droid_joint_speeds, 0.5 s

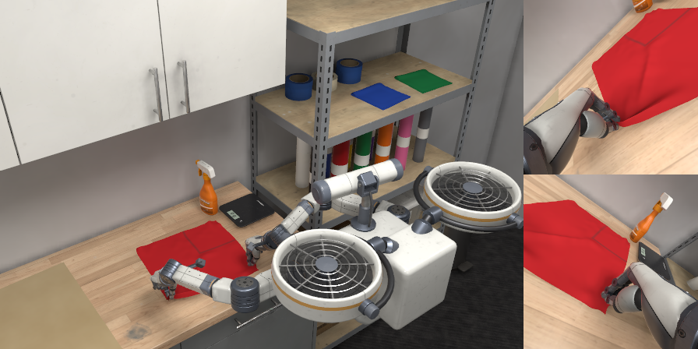R joints 92 -22 -92 89 52 -97 113, 345 222 939, 7 12 -99, 100 -2 6, 0, tips 14 44 123, 24 45 124, 5 48 124, -10 43 56, -22 42 51. L joints 44 102 -54 79 122 -50 -36, 377 533 939, 0 -1 -100, -99 11 0, 0, tips 14 -39 126, 24 -48 125, 7 -48 126, -10 -43 56, -22 -42 51. Torso joints 527. Camera -921 1076 2326, 68 -48 -55, -58 -81 0

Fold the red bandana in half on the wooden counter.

[0.07, 0.00, 0.12, 0.01, 0.06, -0.08, -0.05, 1.00, -0.006, -0.031, 0.019, 0.006, 0.023, 0.009, 0.002, 0.018, 0.010, 0.000, -0.001, 0.003, 0.001, 0.000, 0.002, 0.02, 0.04, 0.10, 0.00, -0.03, -0.13, 0.04, 1.00, 0.000, 0.000, 0.000, 0.000, 0.000, 0.000, 0.000, 0.000, 0.000, 0.000, 0.000, 0.000, 0.000, 0.000, 0.000, 0.000]
